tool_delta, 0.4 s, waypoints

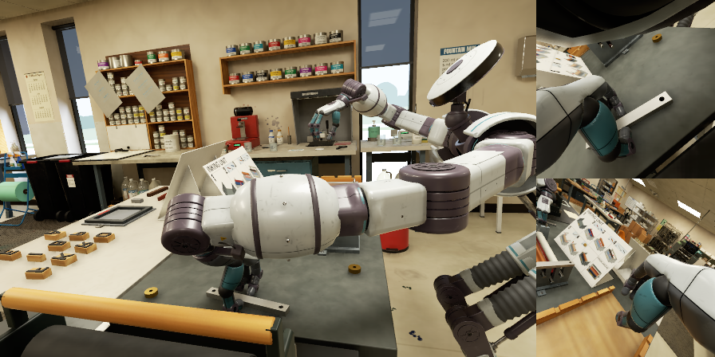R 230 142 1380, -24 97 -7, -92 -25 -29, 36, tips 21 30 153, 30 86 154, 6 86 154. L -84 409 608, -1 100 0, -45 -1 -89, 11, tips 24 -34 133, 27 -77 135, 9 -55 93. Base. Camera 401, -2 22 98, 100 8 0

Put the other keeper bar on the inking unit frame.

R500500500500500500501t500500500 L500501501500500500489t501488495i501510496m500501496 B500500500
